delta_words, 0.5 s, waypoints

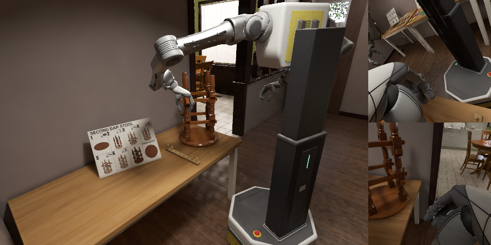R 594 483 1563, -41 86 -30, -59 0 81, 44, tips 14 21 134, 25 81 136, 6 81 135, -12 81 131. L -15 426 1225, -1 100 5, -100 0 -6, 44, tips 14 -20 134, 25 -80 135, 6 -81 135, -11 -81 131. Base. Camera 1411, -2 39 92, 100 4 0

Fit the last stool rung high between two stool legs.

R right 0 open 1t500500500i500500499 L left 4 up 4 away 10 tipaway 2 open 1t500501500i500500500m500500500r500500500 B500500500
